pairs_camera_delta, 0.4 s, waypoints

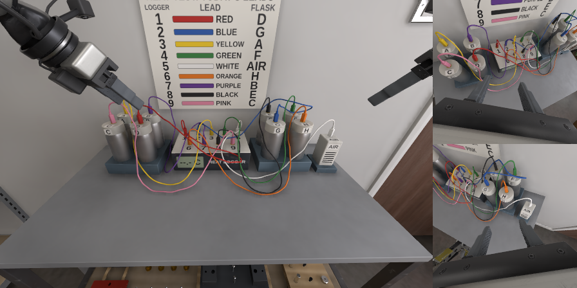R 360 -104 355, -33 46 82, 81 -31 50, 60. L -195 -95 355, 32 38 86, 86 27 -44, 60. Base. Head -3 31. Camera 1192, 0 -85 -52

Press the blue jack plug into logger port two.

R: position x=+0 y=+0 z=+0 | L: position x=-3 y=+4 z=-4 rotation rx=-0.7 ry=+0.0 rz=+0.5 | head pan=+0.2 tilt=+0.1
